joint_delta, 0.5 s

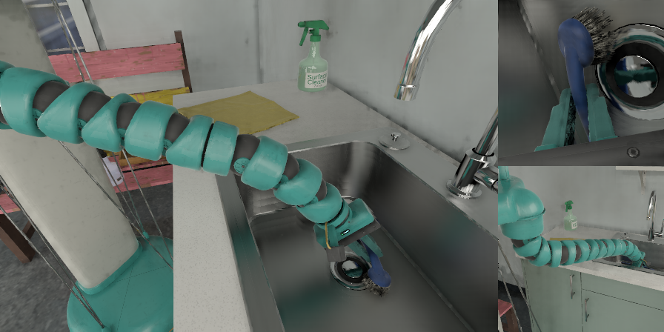R joints -15 25 -5 -1 -6 -10 87, 871 141 38, 61 26 -75, -63 -42 -65, 14. Torso joints 642. Camera 856 -271 510, -45 68 -57, 85 52 -5

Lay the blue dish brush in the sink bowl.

R507493495513496490498522 T498
